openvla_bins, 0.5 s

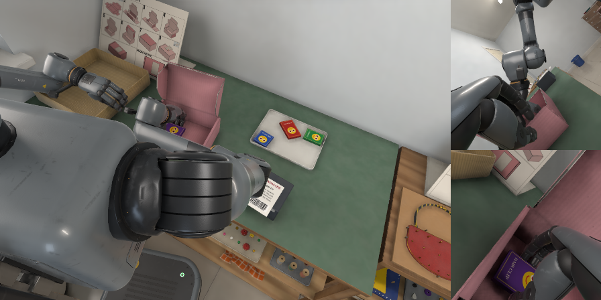R -206 -85 973, -7 58 81, 36 -75 56, 49, tips 16 12 123, 26 78 125, 6 78 124, -15 78 121. L -369 -149 894, 54 56 63, -74 -4 67, 10, tips 17 -34 124, 25 -60 124, 6 -60 124, -14 -60 121. Base. Camera 773, 7 -58 -81

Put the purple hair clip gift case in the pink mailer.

128 131 131 128 128 128 143 126 108 131 129 140 129 128 135 129 128 132 128 128 128 128 128 128 128 27 128 128 128 128 128 128 128 128 128 128 128 128 128 128 128
